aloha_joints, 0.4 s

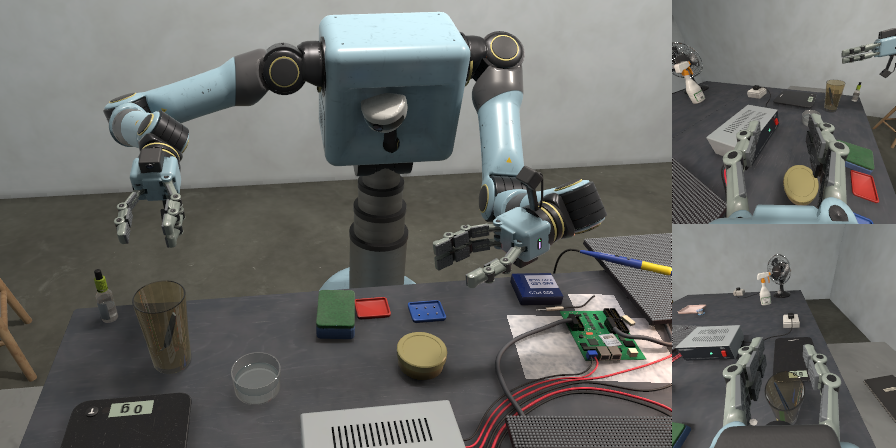R joints 19 75 118 35 -40 46, 617 -459 240, 97 -1 -23, -1 -100 0, 50. L joints 58 -8 76 63 -75 123, 700 -31 207, 36 -92 -15, -93 -35 -9, 60. Torso joints 247. Camera 1334 -270 696, -84 9 -54, 11 99 0
[1.004, -0.135, 1.323, 1.096, -1.318, 2.150, 0.58, 0.332, 1.310, 2.055, 0.606, -0.696, 0.795, 0.48, 0.247]

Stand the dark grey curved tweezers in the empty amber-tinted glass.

[1.004, -0.136, 1.326, 1.094, -1.318, 2.152, 0.58, 0.301, 1.422, 2.079, 0.600, -0.662, 0.912, 0.48, 0.247]
